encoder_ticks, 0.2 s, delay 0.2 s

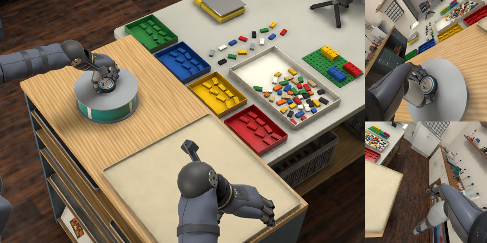R joints 102 13 -74 83 -115 96 -115, 593 1 1168, 0 0 -100, 100 0 0, 96, tips 15 -12 123, 21 106 124, 4 106 125, -13 107 122, -28 104 102. L joints 54 94 -66 76 79 -44 26, 451 712 940, 1 1 -100, -82 -58 -1, 53, tips 15 -16 124, 22 -83 125, 4 -83 125, -12 -76 122, -28 -88 109. Torso joints 681. Camera 250 -602 2218, 22 63 -74, 95 -30 3
3208,2201,1205,2993,735,3139,738,96,15,-12,123,21,106,124,4,106,125,-13,107,122,-28,104,102,2662,3112,1297,2915,2948,1547,2343,53,15,-16,124,22,-83,125,4,-83,125,-12,-76,122,-28,-88,109,681

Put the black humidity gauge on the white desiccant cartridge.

3209,2196,1204,2986,734,3139,735,96,15,-12,123,21,106,124,4,106,125,-13,107,122,-28,104,102,2658,3111,1293,2917,2941,1555,2344,38,18,-53,113,21,-61,121,4,-68,123,-12,-77,122,-28,-86,109,680
